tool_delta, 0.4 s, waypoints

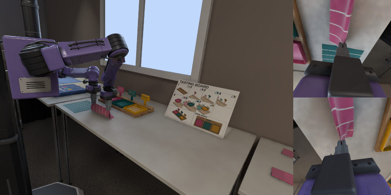R -222 397 1002, 0 100 0, 67 0 75, 2. L -353 398 1116, 0 100 0, -67 0 -74, 2. Base. Camera 473, 2 29 96, 100 -8 0

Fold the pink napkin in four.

R502472525502500500498 L498528520501500500499 B500500500
